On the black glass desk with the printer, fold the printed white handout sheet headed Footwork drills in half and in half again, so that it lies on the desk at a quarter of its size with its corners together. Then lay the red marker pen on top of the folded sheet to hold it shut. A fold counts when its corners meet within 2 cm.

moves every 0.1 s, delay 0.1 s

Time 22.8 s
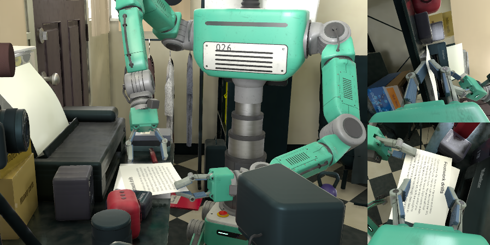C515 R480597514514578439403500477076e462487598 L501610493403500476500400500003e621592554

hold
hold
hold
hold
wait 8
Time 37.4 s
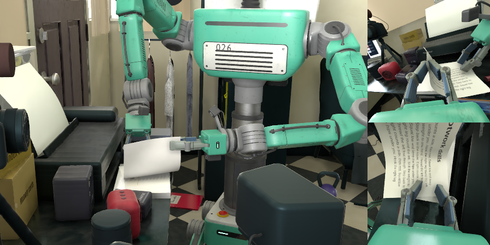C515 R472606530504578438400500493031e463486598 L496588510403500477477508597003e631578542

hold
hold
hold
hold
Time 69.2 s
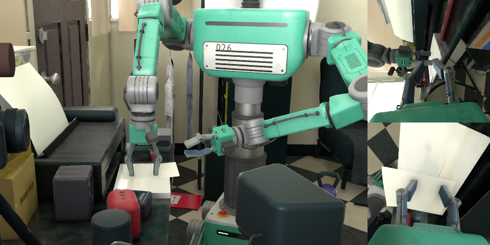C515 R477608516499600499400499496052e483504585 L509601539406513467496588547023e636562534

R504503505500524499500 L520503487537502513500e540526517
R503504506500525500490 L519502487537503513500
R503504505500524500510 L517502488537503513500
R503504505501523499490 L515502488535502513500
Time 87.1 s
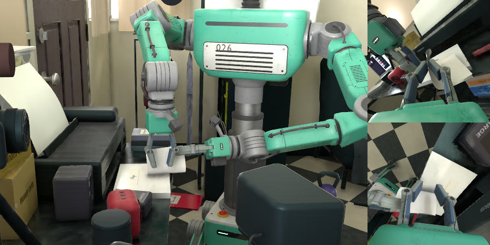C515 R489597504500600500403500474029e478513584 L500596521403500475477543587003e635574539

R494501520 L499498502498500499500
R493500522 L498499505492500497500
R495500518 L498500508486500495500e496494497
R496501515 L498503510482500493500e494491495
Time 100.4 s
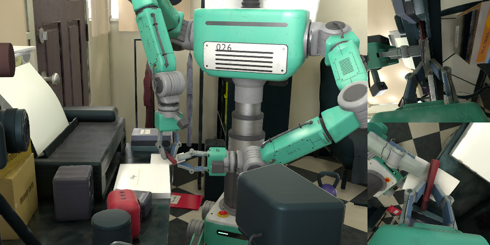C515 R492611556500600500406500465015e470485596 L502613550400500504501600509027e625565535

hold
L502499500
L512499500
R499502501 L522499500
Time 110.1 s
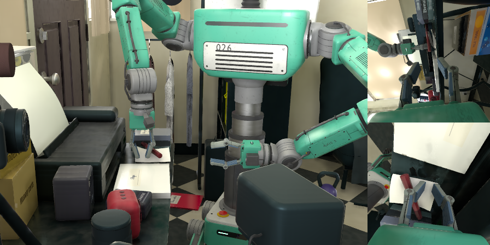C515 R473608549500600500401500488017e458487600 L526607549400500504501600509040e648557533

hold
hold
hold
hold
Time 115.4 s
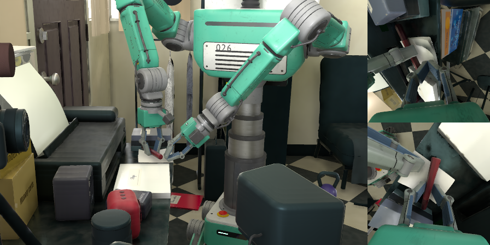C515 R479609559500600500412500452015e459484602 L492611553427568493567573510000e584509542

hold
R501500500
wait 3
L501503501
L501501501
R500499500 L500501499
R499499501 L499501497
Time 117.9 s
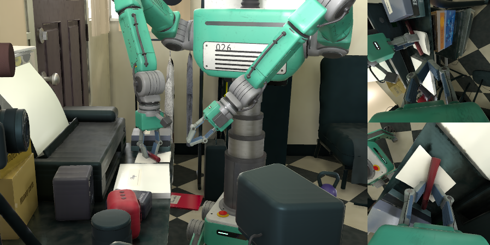C515 R478611559500600500412500452015e458485601 L512596552427568492568573510000e602493539

hold
R500501501
hold
hold
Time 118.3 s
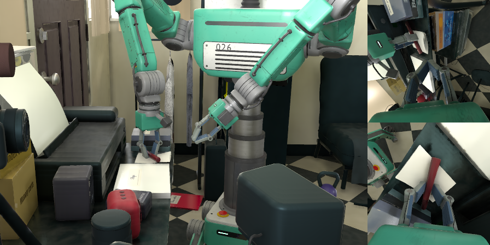C515 R478611559500600500412500452015e458485601 L513596552428569493568573510000e602493539

L501499500
L502499500
hold
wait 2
R500501499 L487503500500502500500
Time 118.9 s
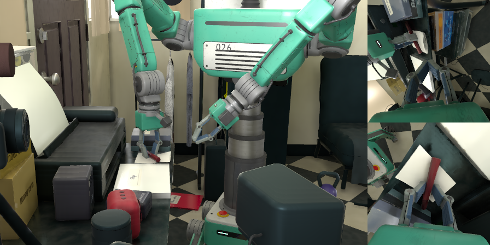C515 R478611559500600500412500452015e458485601 L513597552428569493568573510000e602493539

R499501496 L474508499500505500500
R497502495 L469511499500506500500
R497502495 L470511500500505500500
L475510501500504500500
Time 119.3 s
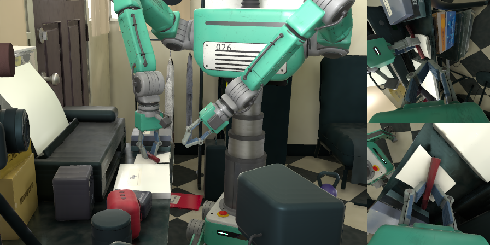C515 R477611557500600500412500452015e457486601 L502601551427569498569573505000e594499540

L479510500500503500500
L484511499
L488513500
L494511500499500501500
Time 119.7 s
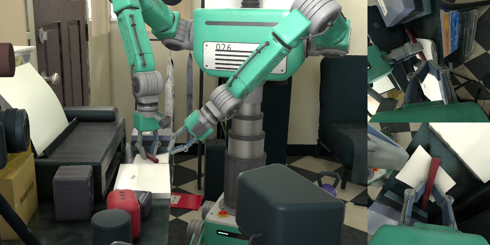C515 R477611557500600500412500452015e457486601 L493606551428569501569572503000e588506541

L499510500
L501509499
R500500501 L501508500
R500495501 L501504501
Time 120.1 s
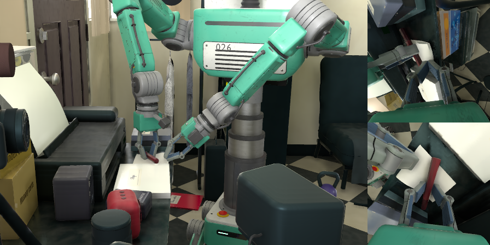C515 R477611557500600500412500452015e457486601 L492611551427568500568573502000e587510540

R501489500
R501485500
R501482500
R501481499
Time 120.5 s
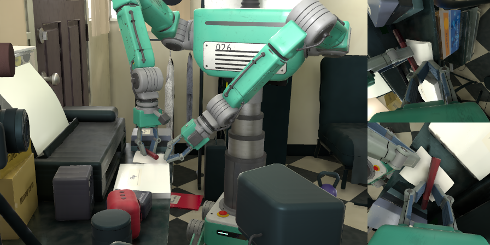C515 R476606557500600500412500452015e457483603 L492611551427568500568573502000e587511540

R501482499
R501488499
hold
hold
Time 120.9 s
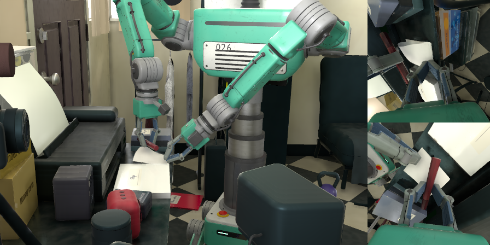C515 R477601556500600500412500452015e456480606 L492611551427568500568573502000e587511540

hold
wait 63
R503500505
R504502510
R504507508
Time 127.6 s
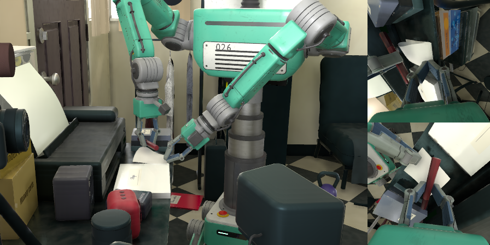C515 R477601557500600500412500452015e457480605 L492611551427568500568573502000e587511540

R502512503e498511494
R501514501
R501514501
R501513501
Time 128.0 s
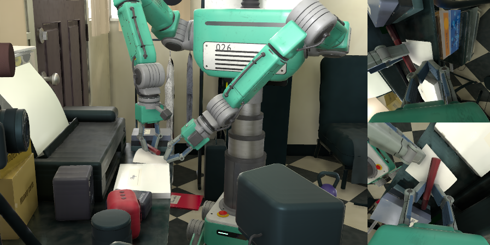C515 R478607559500600500412500452015e457483603 L492611551427568500568573502000e587511540

R501513501 L502501501
R500507500 L504494501
R501503501 L507485501500500499540e508490498
L514480501e515485496
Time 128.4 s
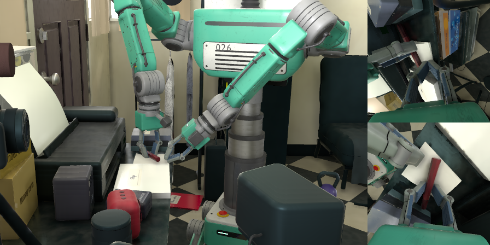C515 R478611559500600500412500452015e458485601 L493610551427568500568573502000e589508540

R501501502 L523480502e519483495
L532482502e526482493
R501501503 L539482502e532483492
L542483502e536484492
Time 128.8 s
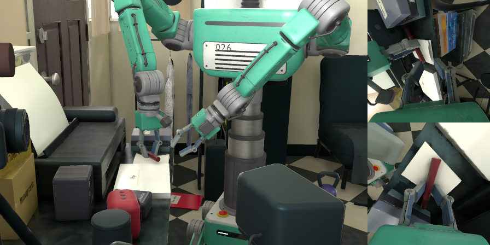C515 R478611559500600500412500452015e458485601 L504602551427569500569573502040e600500537

L539484502e535486494
L525490502e522492497
L509496501e507498499
Le500501499
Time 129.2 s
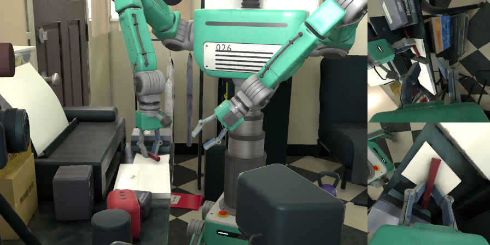C515 R478611559500600500412499452015e458485601 L517597552427569500569573502040e609495536

hold
R500501502
R500499502
R500497502500500500511
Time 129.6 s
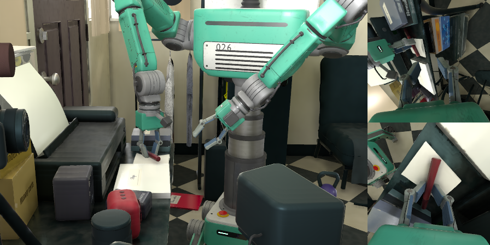C515 R478611559500600500412500452015e458485601 L517597552427569500569573502040e609495536

R500497502
hold
hold
hold
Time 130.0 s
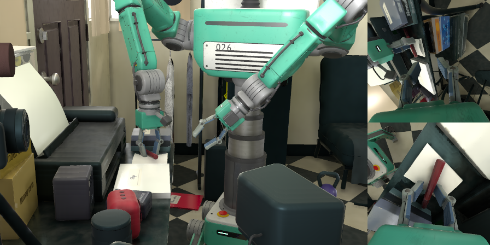C515 R478610559500600499412500452026e458484602 L517597552427569500569573502040e609495536

R501496501
R501493501
R500492501
R500492501
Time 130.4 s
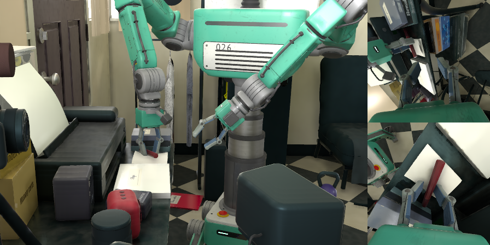C515 R478608559500600500412500452026e458483602 L517597552427569500569573502040e609495536

R500492501
R501492501
R501491501
R501488501
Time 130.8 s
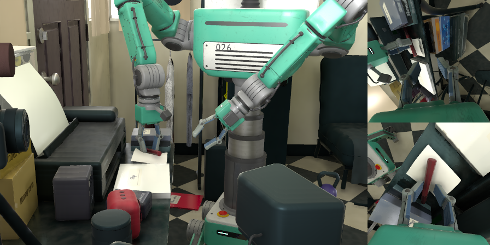C515 R478605560500600500412500452026e457481604 L517597552427569500569573502040e609495536

R501478501
R503467502
R507462506
R513462511e498481519
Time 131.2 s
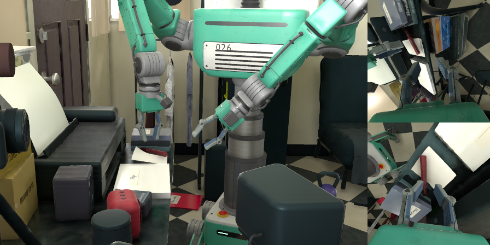C515 R479593561500600499412500452026e457473611 L517597552427569500569573502040e609495536

R519463515
R521466516
R514479511
hold
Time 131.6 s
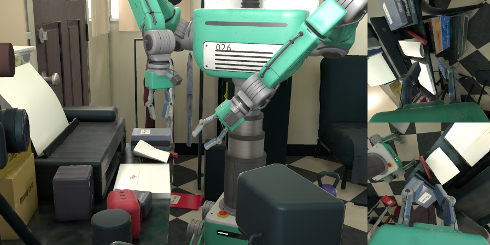C515 R486580566500600499412499452026e459464619 L517597552427569500569573502040e609495536

hold
hold
R501498501
hold
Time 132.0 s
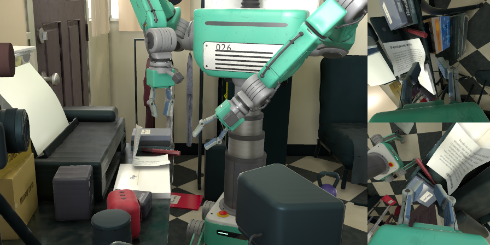C515 R486580566500600500412500452026e459464619 L517597552427569500569573502040e609495536

hold
hold
hold
hold
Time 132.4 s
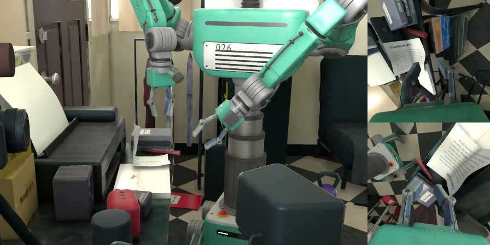C515 R486580566500600500412500452026e459464619 L517597552427569500569573502040e609495536

hold
hold
R501499501
hold
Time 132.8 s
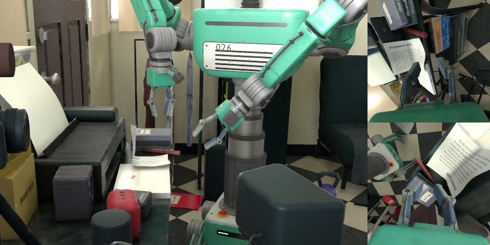C515 R486580566500600500412500452026e459464619 L517597552427569500569573502040e609495536

hold
hold
hold
hold
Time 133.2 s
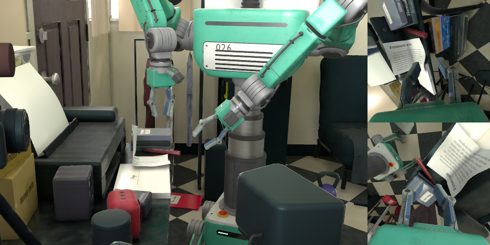C515 R486580566500600500412500452026e459464619 L517597552427569500569573502040e609495536

R508507500500487500506 L505499501510493502485
R514516499500474500500 L508499501520485504500
R518520498500469500500 L510500501524482505500
R518518499500469500500 L510499501524482505500
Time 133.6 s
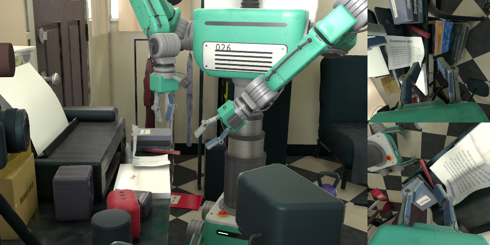C515 R491586566500600500431500427026e459469613 L519597552424565503562571532040e619503531

R517518500500469500500 L510499502523482504500
R516519499500471500500e499522482 L510499502523482504500
R513522499500477500500e500522482 L509499502523482505500
R509523500500484500500e503519483 L509500501524482505500
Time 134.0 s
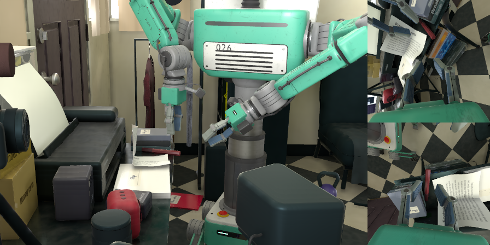C515 R497596565500600501467501406032e459477606 L523597553419559503544557570025e632516528

R505524501499492500500e506517484 L509499501524482504500
R501525501 L509499502523482504500
R500521501 L509499502523482505500
R500516501 L509500502523483505500
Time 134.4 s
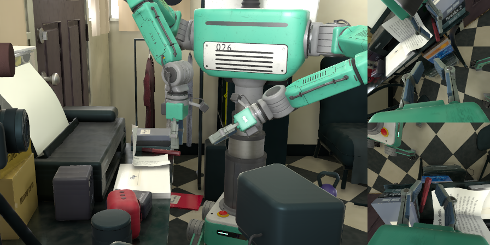C515 R498607565500600500474500403032e463483600 L527597553415553500518529594025e645531528

R500513501 L509500502523483504500
R500511502500500500468 L507499502521483504500
R499506502 L504499501513489503500
R499501501
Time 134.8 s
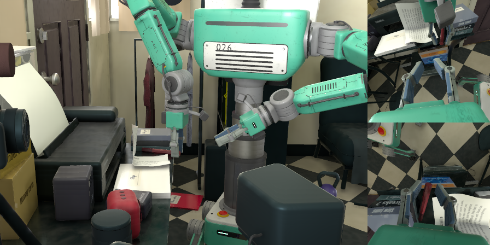C515 R498612565500600500474500404032e464486597 L531598553413549495495500600025e653542531

hold
hold
R500499501
hold
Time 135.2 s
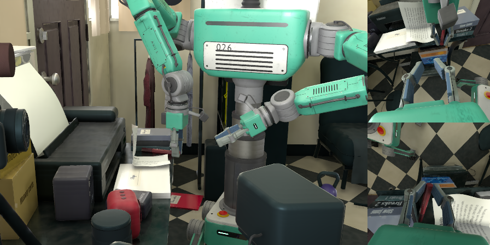C515 R498612565500600500474500404015e464486597 L531598553413548495495500600025e653543531

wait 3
R499499502 L499498502
hold
L499498502
hold
hold
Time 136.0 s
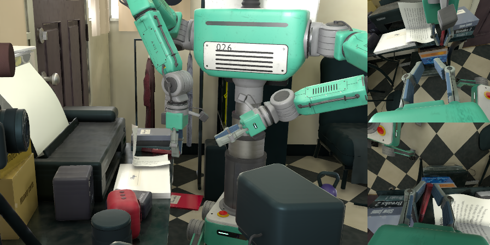C515 R498612565500600500474500403015e464486597 L530598553413548495495500600025e653543531

R500490499
R500480496
R503472491
R506471485
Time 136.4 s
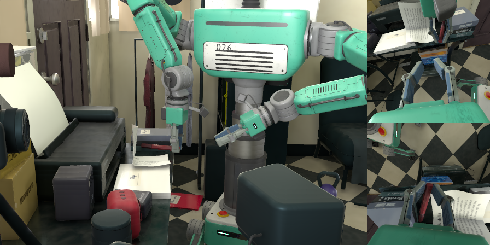C515 R499605563500600500474500403015e463483600 L530598554413548495495500600025e653543531

R506477474e494505500
R505486464e496516492
R503494455e502523486
R502497451e507528482
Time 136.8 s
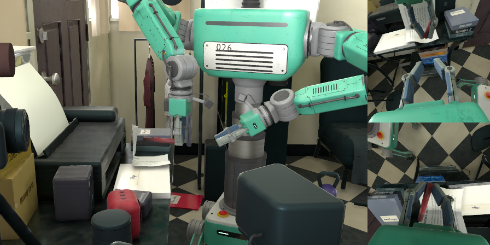C515 R501598548500600501474501403015e462487598 L530598553413548495495500600025e653543531

R502498450
R502498451
R501499452
R498500456
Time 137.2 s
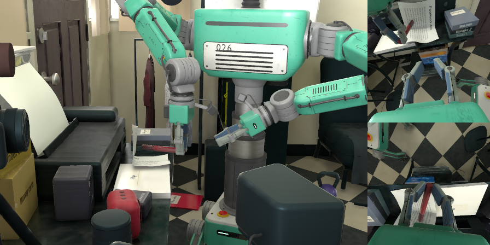C515 R502598526500600501474501404015e468500590 L530598553413548495495500600025e653543531

R487502464
R476504473
R469505480
R468506485
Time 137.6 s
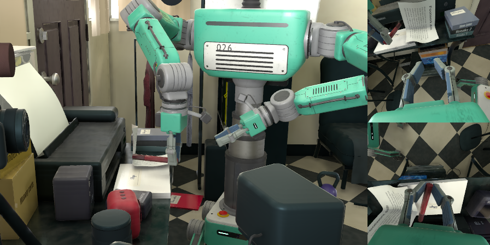C515 R494600512500600501474501403015e470510586 L530598553413548495495500600025e653543531

R479507492
R493508499
R500509502
R500508502
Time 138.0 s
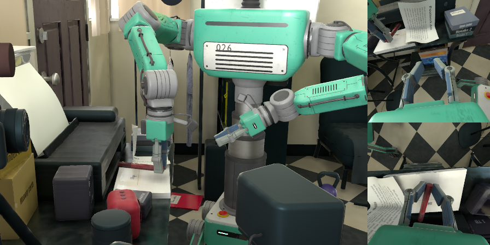C515 R488604510500600500474500403015e470515586 L530598553413548495495500600025e653543531

R499508501
R500507501
R500504502
R500500502500500500517
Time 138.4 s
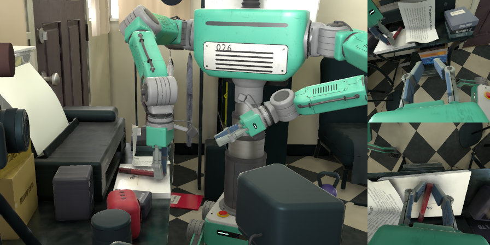C515 R488608510500600500474500403015e470517585 L530598553413548495495500600025e653543531

hold
hold
hold
hold
hold
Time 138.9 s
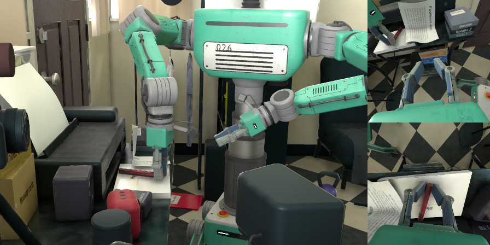C515 R488608510500600500474500403032e470517585 L530598553413548495495500600025e653543531

R500497501 L497499501
R500488501e498500501 L485501502e485505497
R499477502500501500468 L471504502e470510496
R494467505500507500500 L464505502e465508495
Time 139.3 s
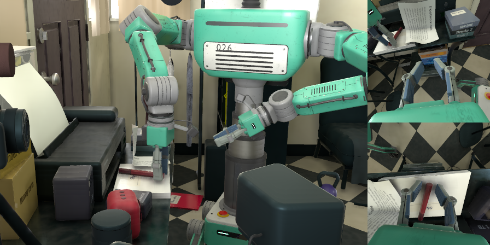C515 R489604510500600500474500404032e469515586 L526598554412548495495500600025e647545530

R490461508499514500500 L464504502e462506497
R487458512500519500500 L465504503e463507499
R485459514500523499500 L465505503e466507500
R481465518500525500500 L465505502e465504501
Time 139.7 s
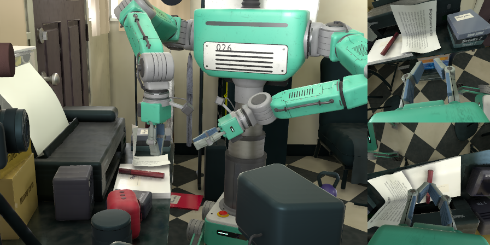C515 R484588513500600500453500412000e464501591 L510601554413548495495500600025e631548529

R478472523501526500500 L466504502e466505503
R475479527501526500500 L470505502e471506504
R473485529500527500500 L475507501e475507505
R475489531500527500500 L481510501e481508505
